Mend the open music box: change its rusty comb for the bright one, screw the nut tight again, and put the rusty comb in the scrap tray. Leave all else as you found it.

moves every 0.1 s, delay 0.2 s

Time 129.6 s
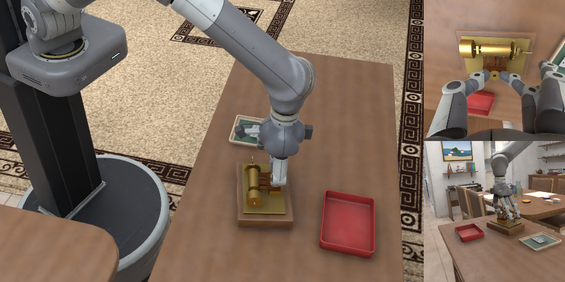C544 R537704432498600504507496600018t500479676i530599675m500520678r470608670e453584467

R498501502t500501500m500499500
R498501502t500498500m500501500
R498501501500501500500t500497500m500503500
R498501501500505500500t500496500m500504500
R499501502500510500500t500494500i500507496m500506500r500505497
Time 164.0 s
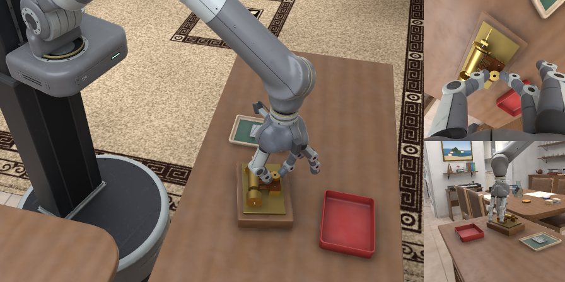C544 R535704433503600503589496545017t500479676i530595676m500519678r470595676e457582474

R499500500500484500500
R499500501500484500500
R499500500500484500500
R499501500500484500500
R499501501500484500500
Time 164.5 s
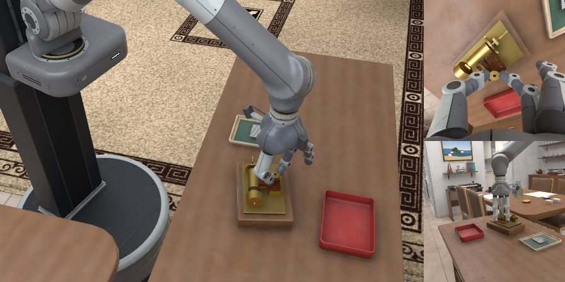C544 R535704432502600504568496573017t500479676i530595676m500519678r470595676e455582472

R499500501500484500500
R499500501500484500500
R499500501500484500500
R499500502500484500500
R499500501500484500500
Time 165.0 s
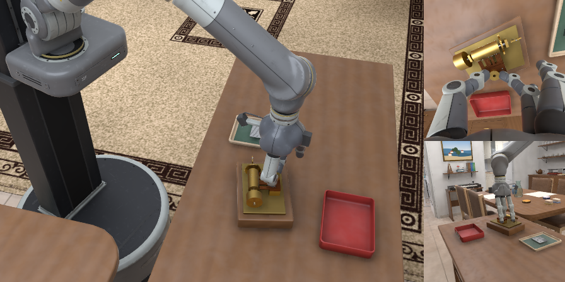C544 R536704432500600505545496589017t500479676i530595676m500519678r470595676e455583470

R498500501500484500500
R498500501500484500500
R498500501499486500500
R499500501500489499500
R499500501500492499500
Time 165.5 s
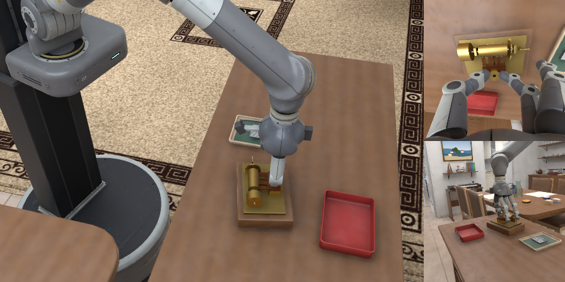C544 R536704432499600504515496599017t500479676i530595676m500519678r470595676e453584468

R499501501500494500500
hold
hold
hold
R498498501
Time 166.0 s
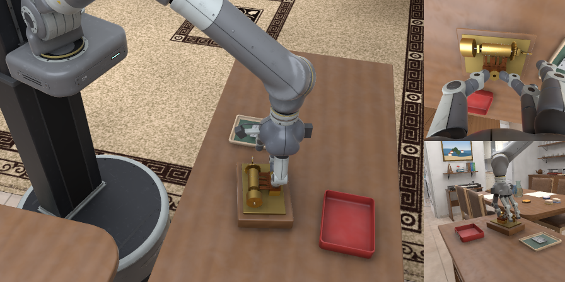C544 R537704432499600504503496600017t500479676i530595676m500519678r470595676e453584467

hold
R499498501
R499498502
hold
hold
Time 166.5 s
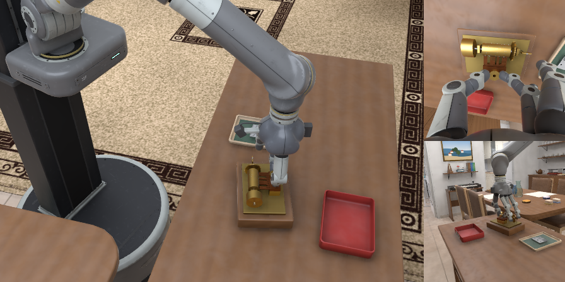C544 R537703432499600504503496600017t500479676i530595676m500519678r470595676e452583467

hold
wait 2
R499498501
R499496501
R499494501
R499493500
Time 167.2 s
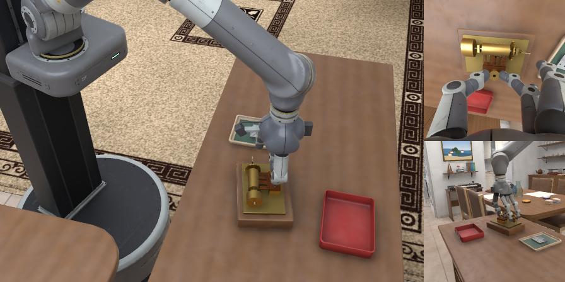C544 R537702432499600504503496600017t500479676i530595676m500519678r470595676e452583467

R499492501
R498492501
R499493501
R500494501
hold
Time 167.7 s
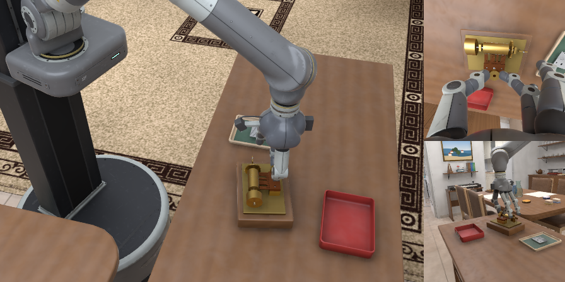C544 R536698432499600504503496600017t500479676i530595676m500519678r470595676e451581468

hold
hold
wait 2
R502499503
R505499506500501500500
R507500510500502500500
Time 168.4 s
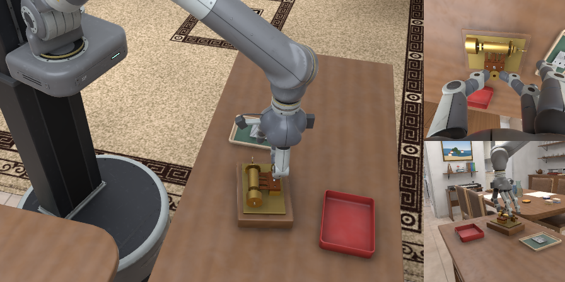C544 R537697432499600504503496600017t500479676i530595676m500519678r470595676e451581468

R509501512500502500500
R512500515499503500500
R515500518499504500500
R516500519500504500500
R517501518500504500500
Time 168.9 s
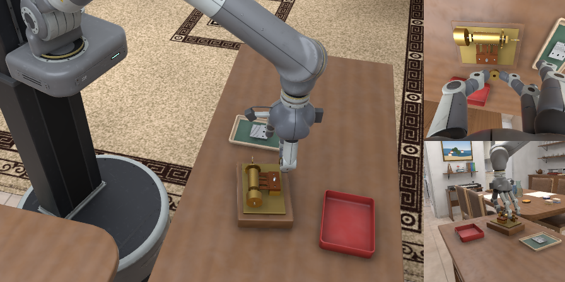C544 R544697439499600504509496600017t500479676i530595676m500519678r470595676e456583472

R518503517500504499500
R518505518500504499500
R516507519500504500500
R515509518500504500500
R515510516500503499500
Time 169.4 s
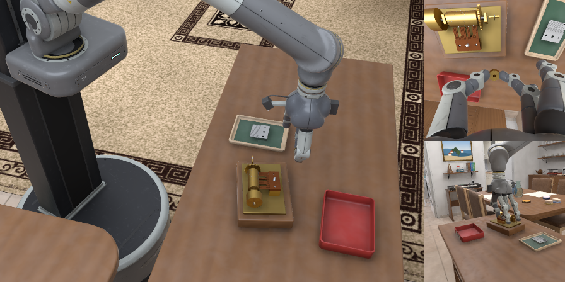C544 R553698447499600504516496599017t500479676i530595676m500519678r470595676e462587475

R515510514500503499500
R515512514500503500500
R514516513500502500500
R512519512499502499500
R509520510
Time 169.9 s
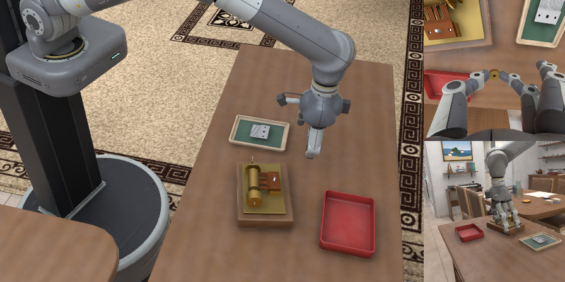C544 R563705456499600505522496597017t500479676i530595676m500519678r470595676e471597480

R505521508
R502523504
R500521502
R499517502
R498513502
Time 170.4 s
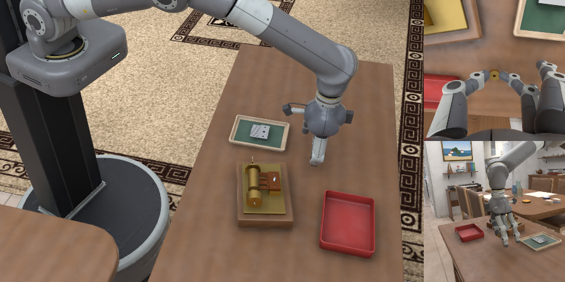C544 R567716459499600504524496597017t500479676i530595676m500519678r470595676e475603481

R498509501
R498505501
hold
hold
hold
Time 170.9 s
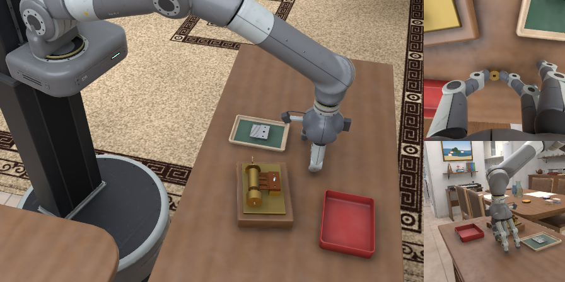C544 R567721459500600504524496597017t500479676i530595676m500519678r470595676e477606480

R499501501
R499503502
R498504502
R498503501
R498504501
R498505501
hold
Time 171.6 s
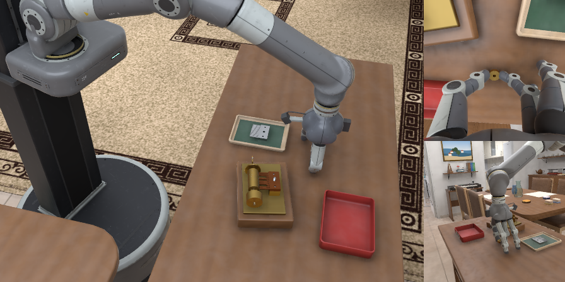C544 R567722459500600504524496597017t500479676i530595676m500519678r470595676e477607480

hold
R498503501t500506498m500490497
R497501500t500501500m500499500
Rt500498500m500501500
Rt500497500m500503500
R498501502t500496500m500504500
Rt500492500i500509496m500508500r500509496
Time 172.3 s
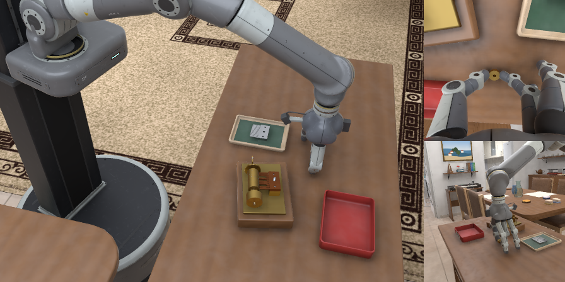C544 R567722459500600504524496597020t500477676i530595676m500521679r470595676e477607480

R498500501t500491500i500517491m500509500r500517491
R498498501t500492500i500519489m500508500r500517491
R498495501t500496500i500515490r500516489
R498492501t500500499i500512491m500500499r500515489
R499488501t500502500i500511491m500498500r500512491
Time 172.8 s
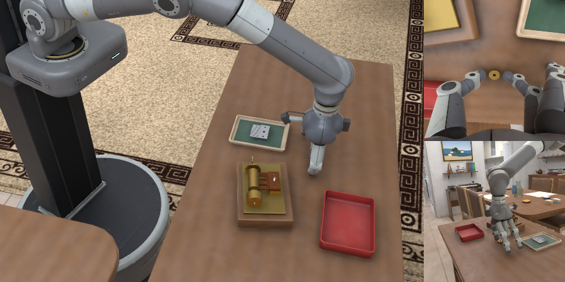C544 R566721459500600504524496597039t500468676i530613666m500530678r470612667e476606480

R499487501
R498492501r500503497
R498498501m500499500
Ri500501499
Ri500501499r500504496
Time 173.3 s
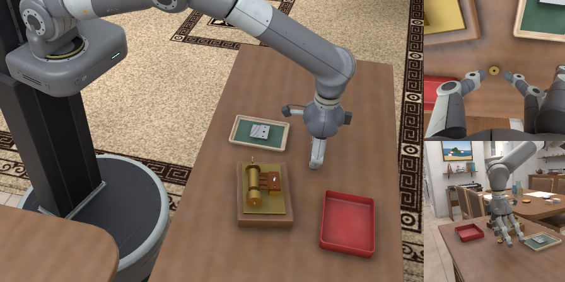C544 R566716459500600504524496597036t500469676i530624658m500529678r470622660e475603481

R498499501t500496500m500504500
R499496500t500488500m500512500
R499491500t500484500m500515500
R497485499r500503497
R494481497
R491479494501499500500
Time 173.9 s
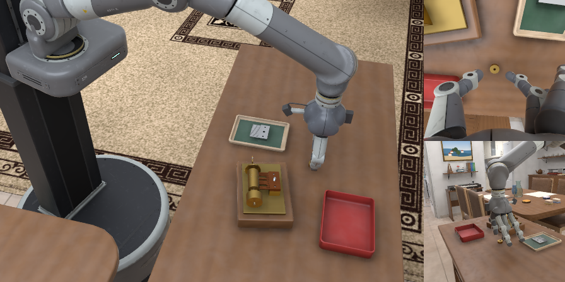C544 R567714459500600504524496597053t500461676i530624657m500538678r470622660e475603481

R488479491501498500500
R483480488500497501500r500503497
R481481486500497501500
R479484483500496500500
R477489481500496500500r500503497
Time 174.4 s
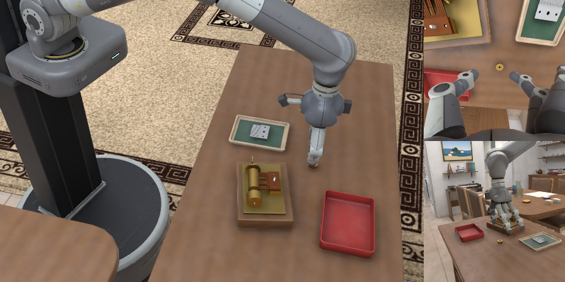C544 R561702454499600504520496598066t500454676i530625657m500544678r470620661e468592478

R476494481500497500500
R476499482500497500500r500503497
R476501481500497501500r500503497
R476502481500497501500r500506494
R477501482500497500500
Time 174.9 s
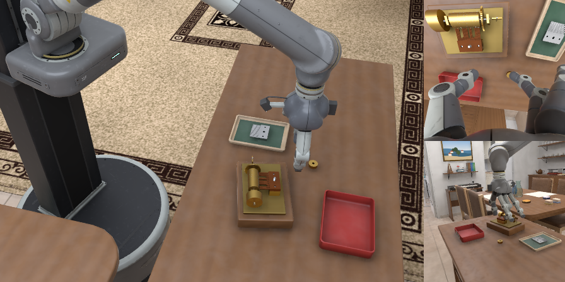C544 R550698444500600504514496599066t500454676i530625657m500544678r470618663e460585474

R478501483500497500500
R482504486500497500500
R487509490
R492510493500499500500
R495509496
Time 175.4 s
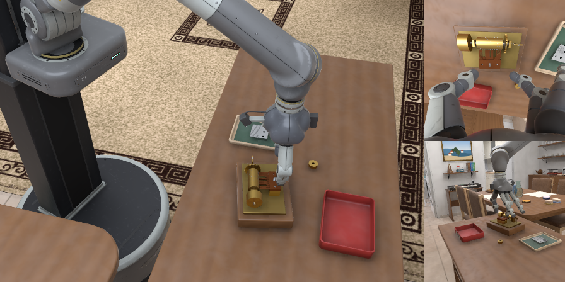C544 R538699433499600504508496600066t500454676i530625657m500544678r470619662e452582469

R496506498
hold
hold
hold
R499502502
